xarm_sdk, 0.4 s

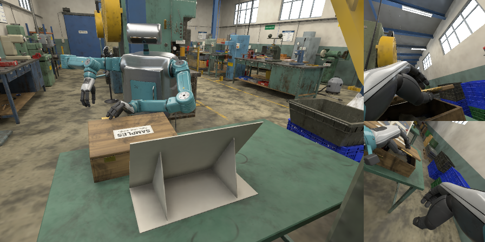R 449 -148 163, 0 1 -100, 96 26 0, 41, tips 15 19 125, 21 74 125, 4 74 125. L 580 99 163, 90 -18 -41, -44 -45 -77, 20, tips 15 -29 125, 21 -64 125, 4 -64 126. Base. Camera 1236 710 502, -86 -34 -38, -37 93 2
right.set_servo_cartesian([449.4, -147.8, 162.9, -179.9, -0.4, 105.4])
right.set_gripper_position(359)
right.move_thumb(15.3, 18.8, 124.8)
right.move_index(21.4, 74.5, 125.1)
right.move_middle(4.1, 74.3, 125.3)
left.set_servo_cartesian([579.9, 98.7, 163.3, -117.7, -29.0, -87.0])
left.set_gripper_position(176)
left.move_thumb(15.0, -29.3, 124.6)
left.move_index(21.5, -64.1, 125.3)
left.move_middle(4.4, -64.2, 125.6)
base.move(0.0, 0.0, 0.0)

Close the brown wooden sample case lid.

right.set_servo_cartesian([449.4, -147.7, 162.9, -179.9, -0.4, 105.4])
right.move_thumb(15.2, 18.9, 124.8)
right.move_middle(4.1, 74.4, 124.7)
left.set_servo_cartesian([577.7, 95.7, 143.7, -116.1, -27.1, -87.7])
left.set_gripper_position(144)
left.move_thumb(15.7, -32.7, 124.1)
left.move_index(21.5, -64.1, 125.2)
left.move_middle(4.4, -65.1, 125.6)
